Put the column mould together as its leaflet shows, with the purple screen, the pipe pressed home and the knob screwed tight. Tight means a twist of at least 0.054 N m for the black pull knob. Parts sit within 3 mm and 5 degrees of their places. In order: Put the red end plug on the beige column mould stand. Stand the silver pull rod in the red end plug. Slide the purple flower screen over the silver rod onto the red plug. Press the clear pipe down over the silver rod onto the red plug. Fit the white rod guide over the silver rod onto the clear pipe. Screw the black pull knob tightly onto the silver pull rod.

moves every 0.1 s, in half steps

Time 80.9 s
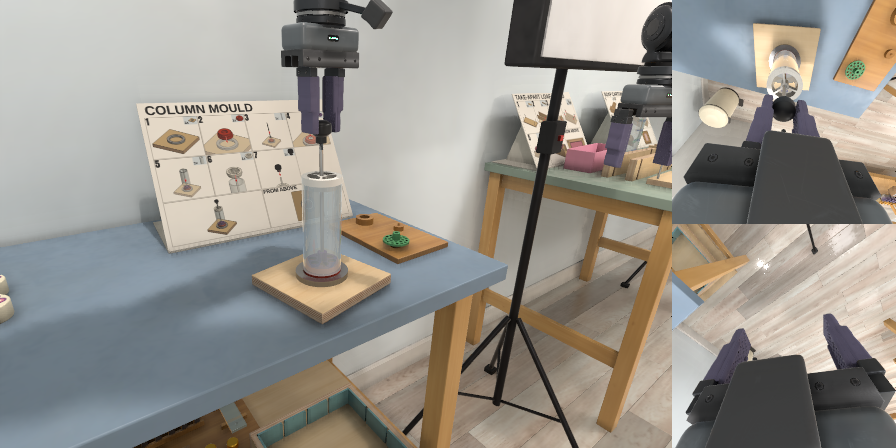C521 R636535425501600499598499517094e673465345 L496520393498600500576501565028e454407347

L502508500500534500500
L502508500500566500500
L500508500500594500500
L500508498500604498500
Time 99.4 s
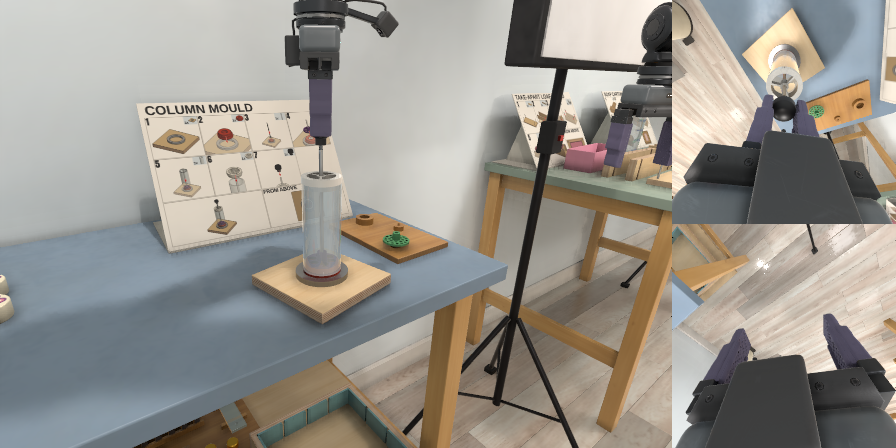C521 R636535425501600499598499517094e672465345 L496521393499600499501501600028e453406349

L500508500500504500500
hold
hold
L502508498500500500516
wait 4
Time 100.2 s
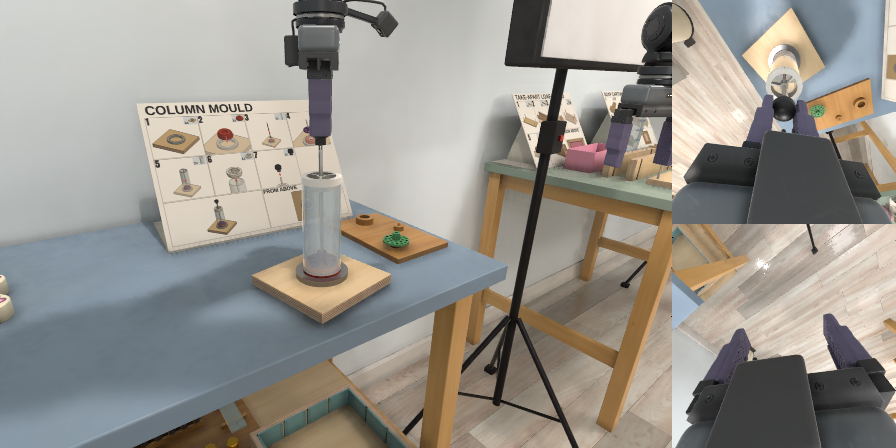C521 R636535425501600499598499517094e672465345 L496521393499600499501501600028e453406349

hold
hold
hold
L500498500502498500500
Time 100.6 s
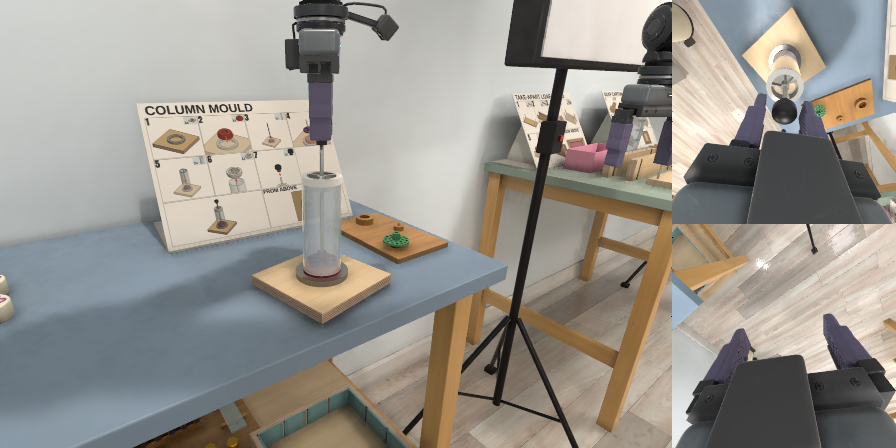C521 R636535425501600499598499517094e673465345 L496522393499600499501501600044e453406349

L500496500500484500500
L500492500500466500500
L500494502500436500500
L500498500500408500500
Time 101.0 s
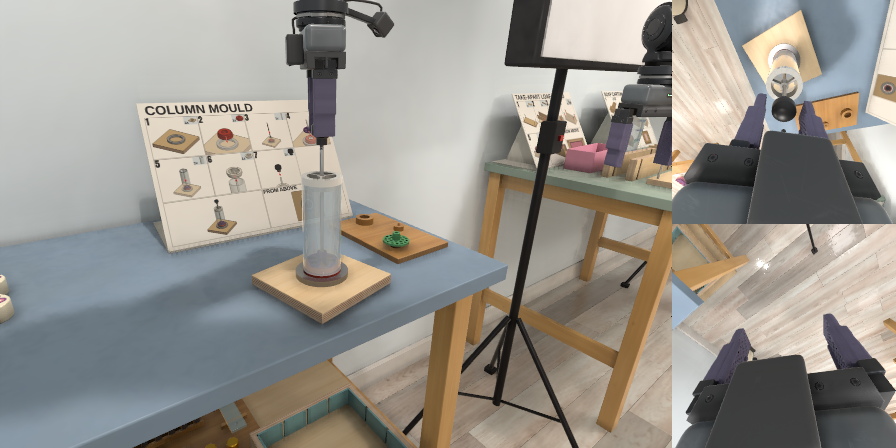C521 R636535425501600499598499517094e672465345 L496521393499600499482501598044e453406349

L500500500500396500500
L500500500500394500500
L500502500500394500500
L500502500500394500500
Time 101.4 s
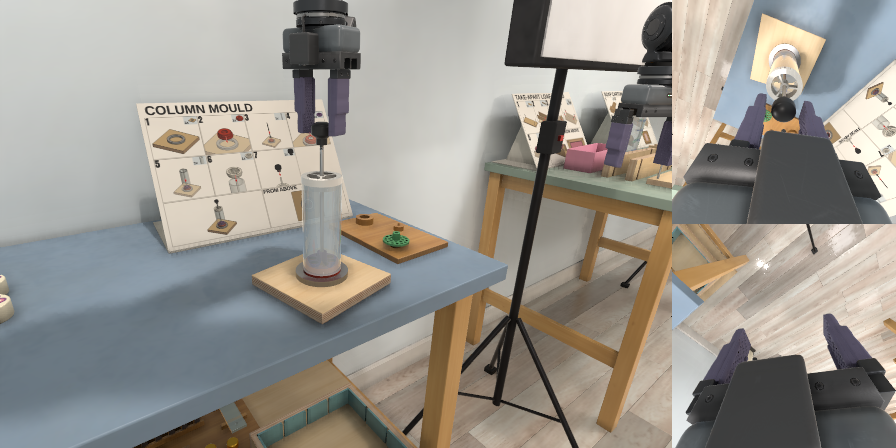C521 R636535425501600499598499517094e672465345 L495521393500600499413501548044e453406348

L500500502500394500500
L500500500500394500500
L500500500500394500500e499496506
L500500500500394500500
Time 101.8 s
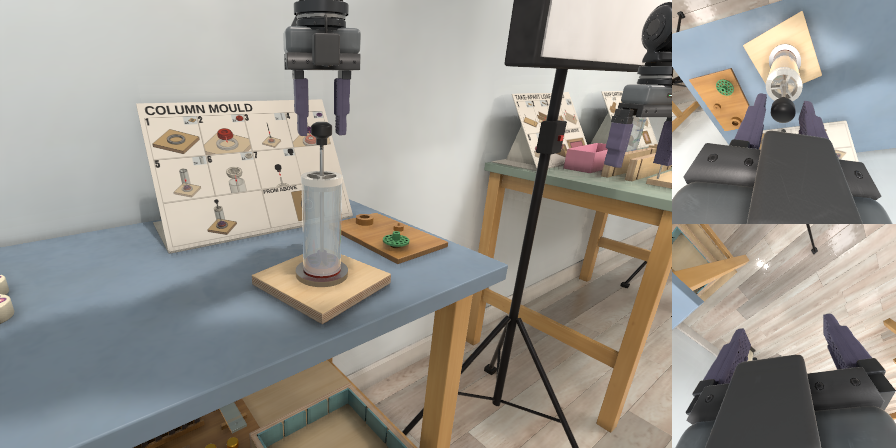C521 R636535425501600499598499517094e673465345 L495521392501600499404501470044e453406349

L498498502500394500500
L500500498498396500500
L500500498498394500500
L500500500500394500500
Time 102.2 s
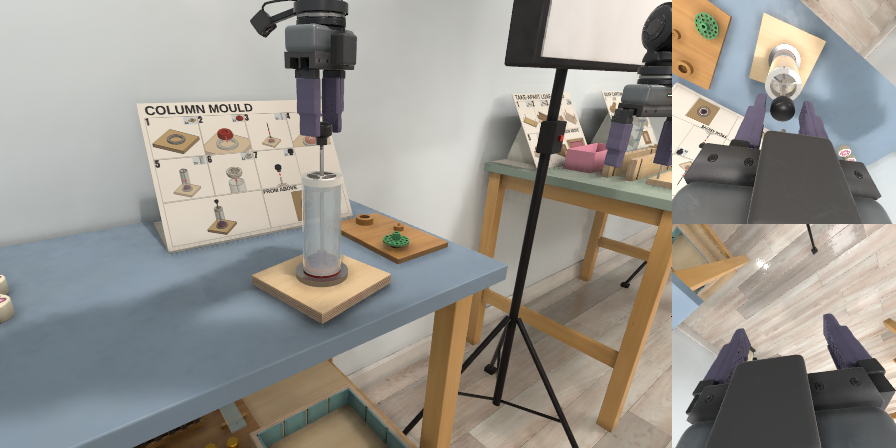C521 R636535425501600499598499517094e673465345 L496521392501600500455501411044e453406349

L500500500500394500500
L502500500500394500500
L502500500500394500500
L500500500500394500500
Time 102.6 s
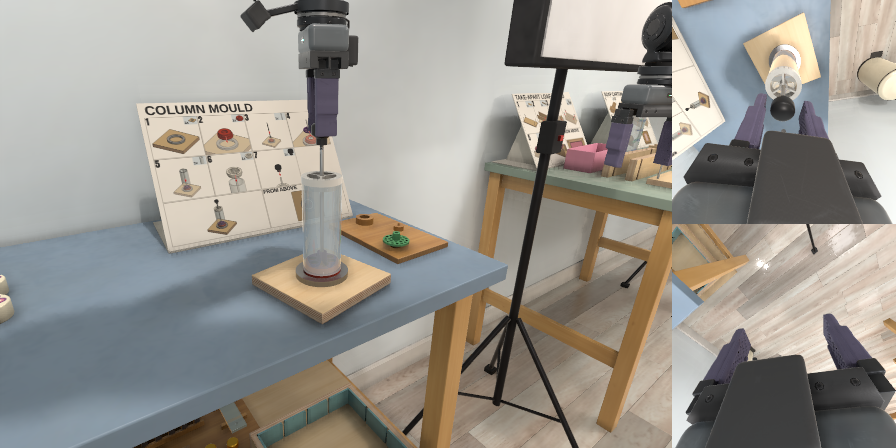C521 R636535425501600499598499517094e673465345 L496521392501600501534501406044e453406348

L500502500500394500500
L500502500500394500500
L500500500500394500500
L500500500500394500500
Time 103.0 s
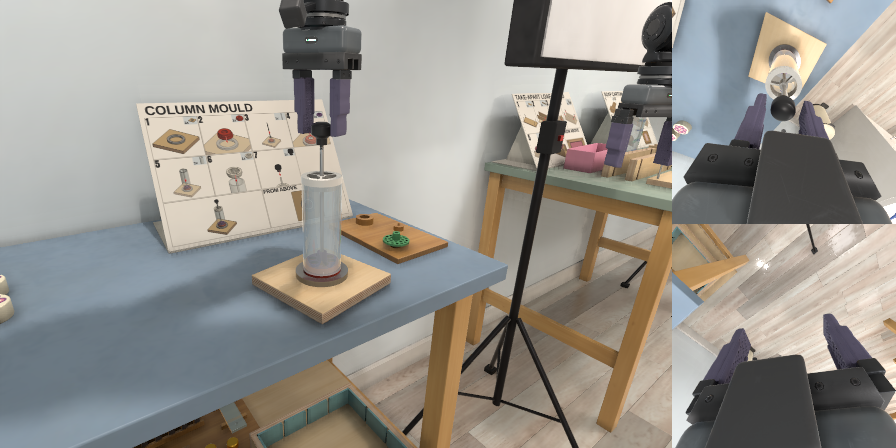C521 R636535425501600499598499517094e673465345 L497521392500600502587501450044e453407348

L500500500500394500500
L500500500500394500500
L500500500500394500500
L500500500500402500500
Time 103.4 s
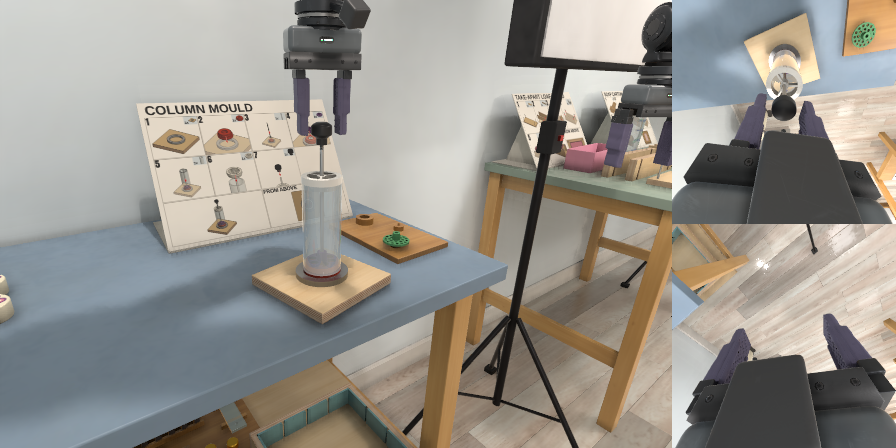C521 R636535425501600499598499517094e673465345 L497521393498600501593501538044e453407348

L500500500500440500500
L500500500500478500500
hold
hold
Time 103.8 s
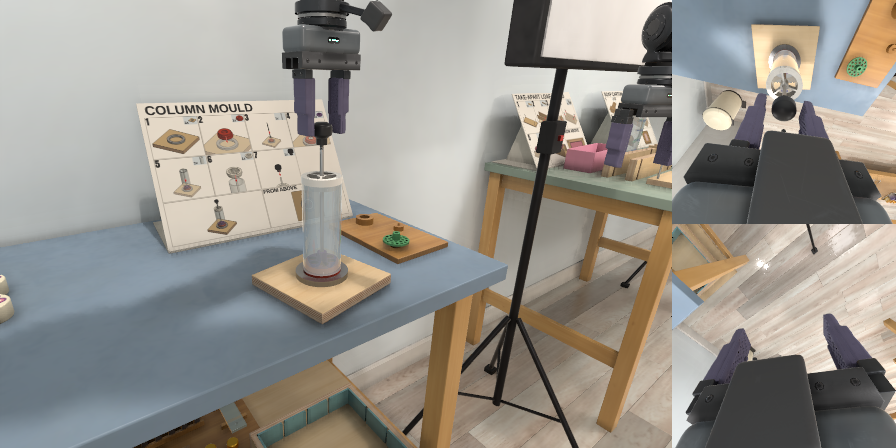C521 R636535425501600499598499517094e673465345 L497521393498600500579501561044e454407347

L500500500500502500472
hold
hold
hold
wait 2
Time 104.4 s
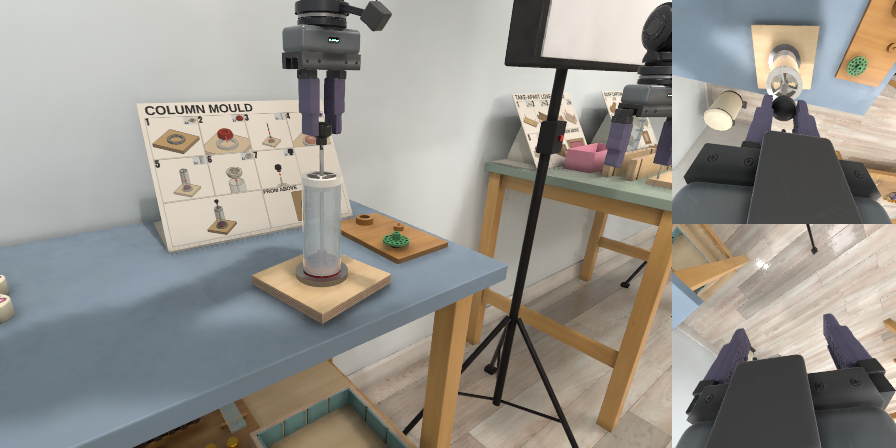C521 R636535425501600499598499517094e673465345 L497521393498600500579501561028e454407347

L500500500500502500500
L500504500500516500500
L500508500500534498500
L500508500500564498500
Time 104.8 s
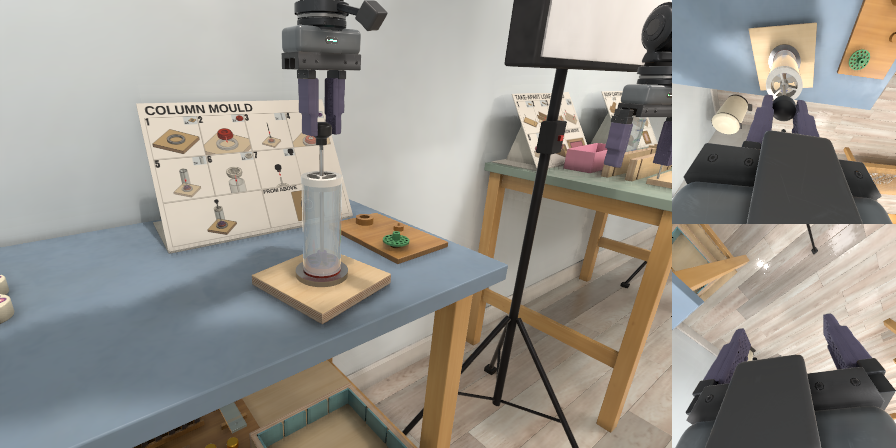C521 R636535425501600499598499517094e673465345 L497521393499600500586501551028e454407348

L502510500500592500500
L502508498500604500500
L502508498500608500500
L502508498500608500500
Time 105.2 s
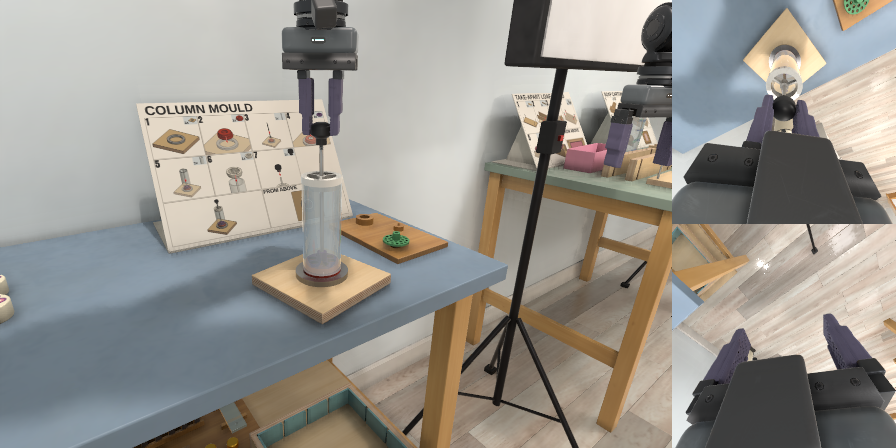C521 R636535425501600499598499517094e673465345 L497521393499600501598501479028e453407348

L502508498500608500500e501500508
L502508498500606500500
L502508498500606500500
L502508498498608500500
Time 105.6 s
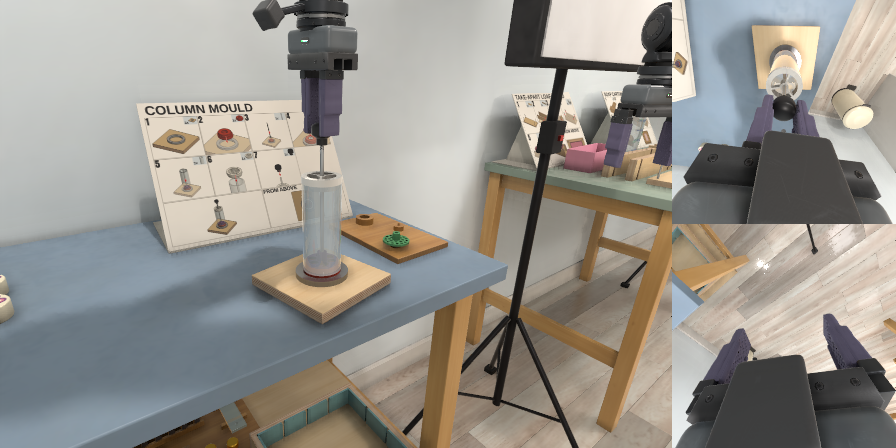C521 R636535425501600499598499517094e672465345 L496521392500600502561501421028e453407348

L502508498498608500500
L500508498500606500500
L500508496500606500500
L500508498500608500500
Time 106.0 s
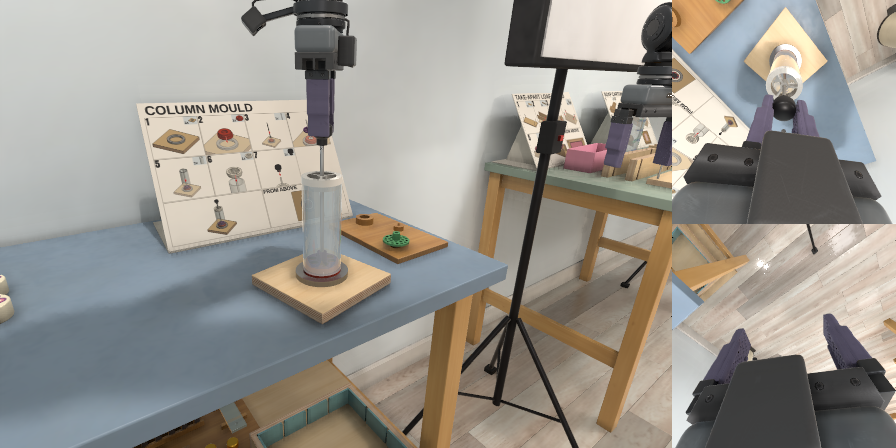C521 R636535425501600499598499517094e672465345 L496521392502600501485501401028e453406348

L502508498500608502500
L502508498500606502500
L500508498500608500500
L500508498498608500500
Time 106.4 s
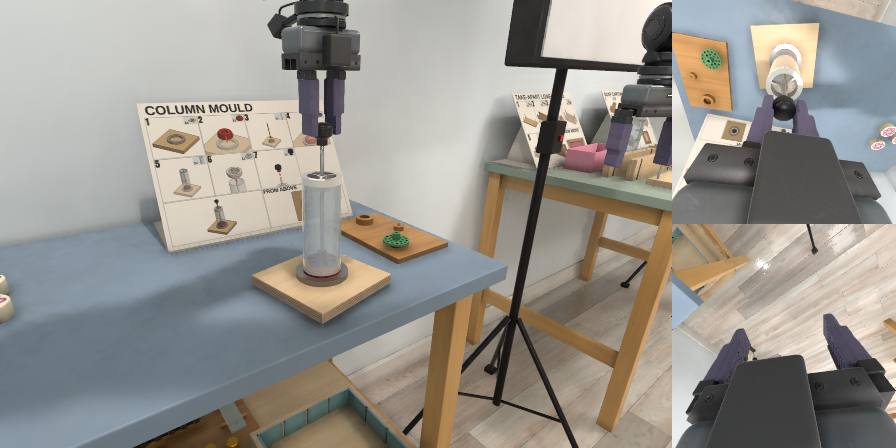C521 R636535425501600499598499517094e672465345 L495521393502600500413501451028e453406348

L500508498500606502500
L502508498500606502500
L500508498500608502500
L500508498500608502500
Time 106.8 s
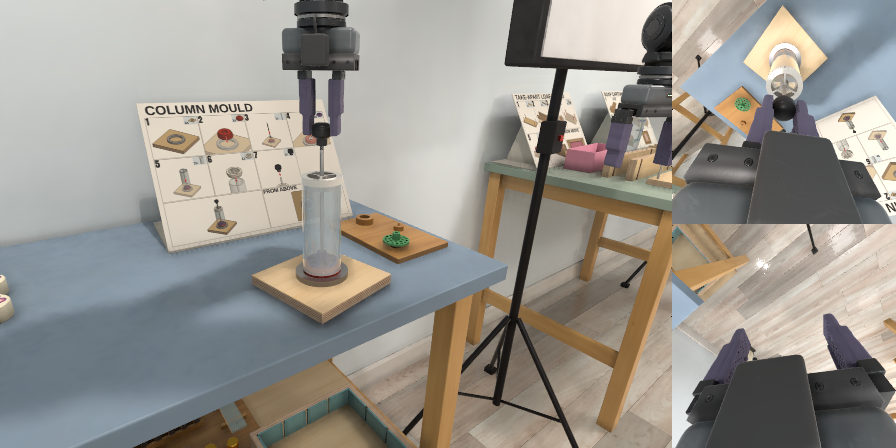C521 R636535425501600499598499517094e673465345 L495521393501600499404501529028e453406349

L500508498500608500500
L500508498500608502500
L500508498500606502500
L500508500500606502500
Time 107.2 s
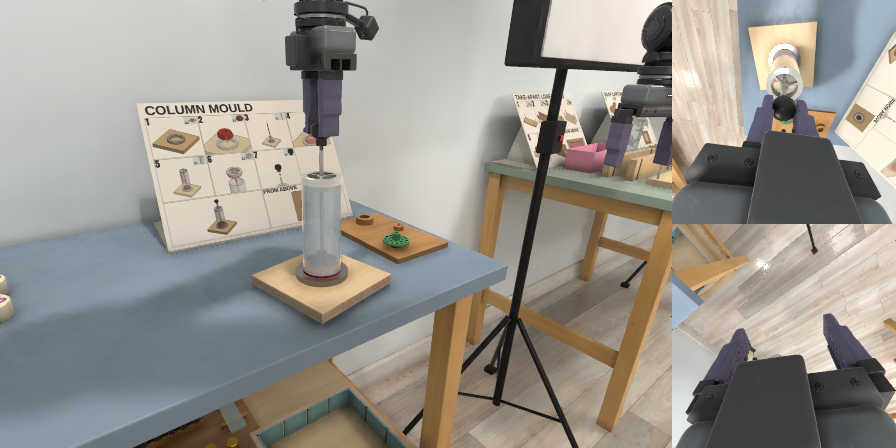C521 R636535425501600499598499517094e672465345 L496521393500600499455501589028e453406349

L500508500500600500500
L500508500500564500500
hold
hold
